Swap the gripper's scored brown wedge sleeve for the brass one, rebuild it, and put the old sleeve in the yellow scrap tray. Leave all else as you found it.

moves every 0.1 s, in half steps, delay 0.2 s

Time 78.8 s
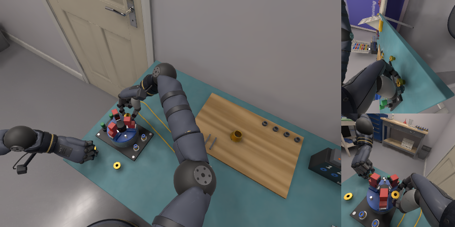C559 R465649338484592464409500542008t515531624i516564624m507544565r490541558l479541552e516609272 L432668311530582549415500553010t515471624i515437625m507455563r490457556l478459551e322630283

Rt500499500i500501500l500499501
Rt500498500i501502500
R500500500500502500500t500497500i501503500
R500502500500514500500
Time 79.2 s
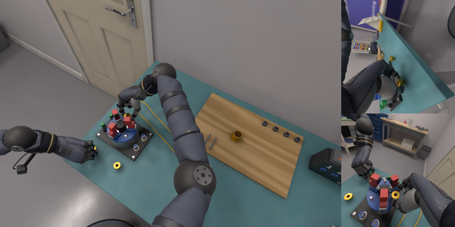C559 R465649338484592464409500542012t515528624i516566625m507544566r490540558l478540553e516609272 L432668311530582549415500553010t515471624i515437625m507455563r490457556l478459551e322630283

R502504499500526500500
R503506497500532500500i500499500
R503504497500530500500
R502502499501518502500
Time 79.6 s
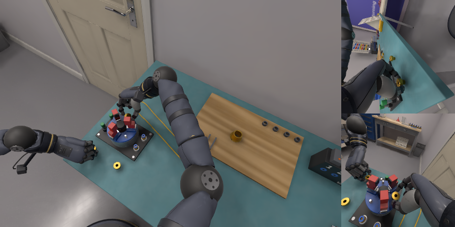C559 R465650338478592467417501556015t515526624i516567625m507544566r490540559l478540553e523610268 L432668311530582549415500553010t515471624i515437625m507455563r490457556l478459551e322630283

Rt500498500i499501500m500499504r500500502l500500502
R500500500i499503500m500500506r500501505l501499503
Rt500498500m499500506l501498503
Rm499499503r500501503l501499503
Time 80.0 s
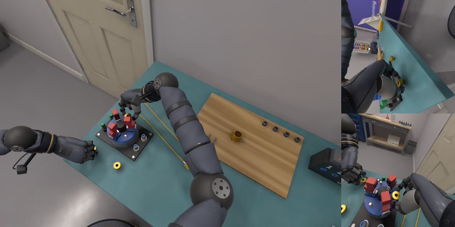C559 R465650338475592470422500563016t515525624i516568625m507543570r490540561l478539555e526611266 L432668311530582549415500553010t515471624i515437625m507455563r490457556l478459551e322630283

Ri500501501m500500502r500500502
Rm500500502r499500502
Rl500501501
Rr500500501
Rl500501501
Rl500500501
